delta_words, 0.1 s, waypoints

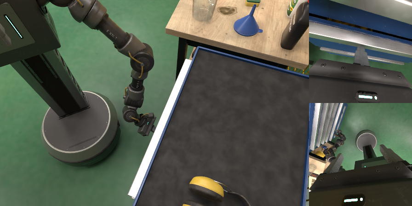R -396 361 339, 0 100 0, -92 0 -39, 110. L -10 1151 442, 73 62 -30, -38 0 -93, 0. Camera 1694, -3 88 48, 100 4 0

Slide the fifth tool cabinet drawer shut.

R right 0 L right 11 near 5 tipaway 0 open 1
